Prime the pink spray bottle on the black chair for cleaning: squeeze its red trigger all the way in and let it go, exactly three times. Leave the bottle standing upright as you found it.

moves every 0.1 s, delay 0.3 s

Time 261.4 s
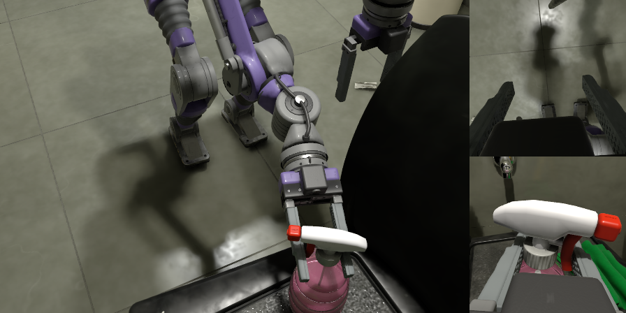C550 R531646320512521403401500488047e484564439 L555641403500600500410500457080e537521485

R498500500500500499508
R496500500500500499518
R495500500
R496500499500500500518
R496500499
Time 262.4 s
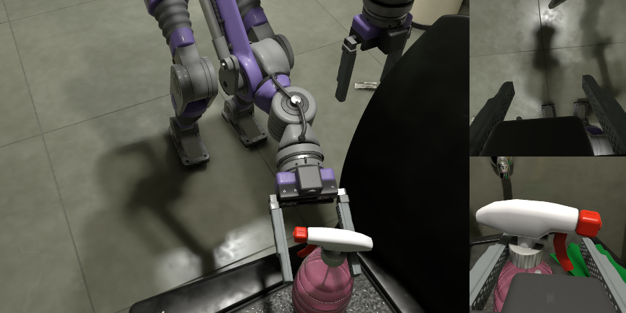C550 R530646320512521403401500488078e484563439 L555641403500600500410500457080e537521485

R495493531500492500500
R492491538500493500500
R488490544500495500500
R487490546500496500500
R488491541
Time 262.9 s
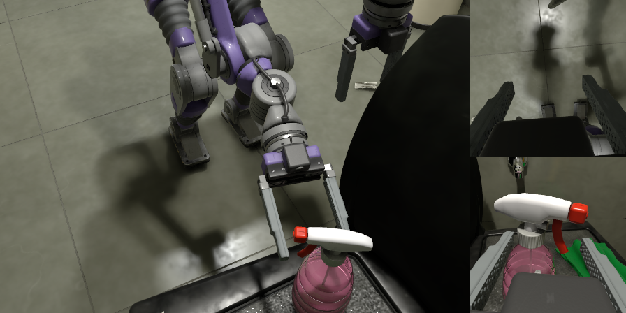C550 R528643331522521405403500477078e482556440 L555641403500600500410500457080e537521485

R491493533
R495496519
hold
hold
hold
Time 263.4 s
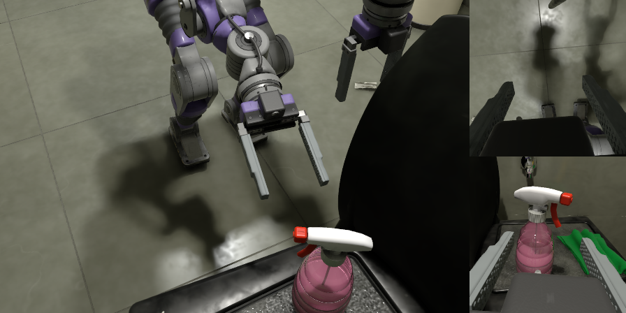C550 R522639351527521406404500472078e481544443 L555641403500600500410500457080e537521485

R500500500
hold
hold
hold
hold
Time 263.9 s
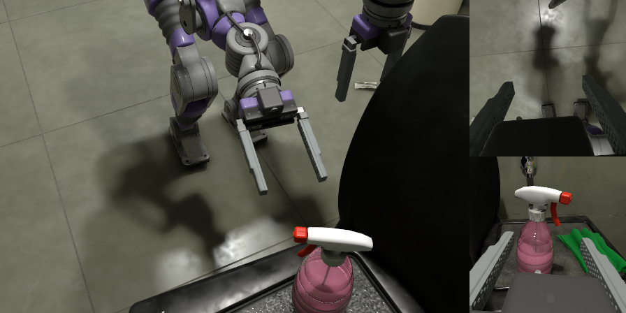C550 R522638352527521406404500473078e481543444 L555641403500600500410500457080e537521485

hold
hold
hold
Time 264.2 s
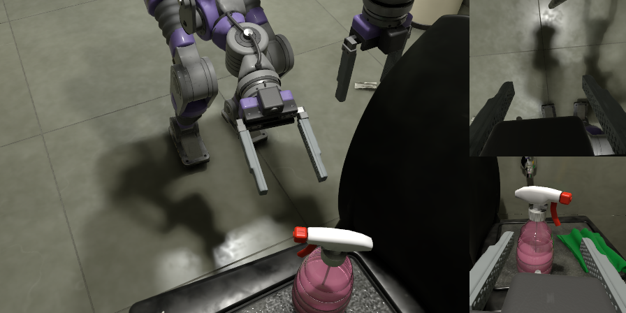C550 R522638352527521406404500473078e481543444 L555641403500600500410500457080e537521485

hold
hold
hold
hold
hold
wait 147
done
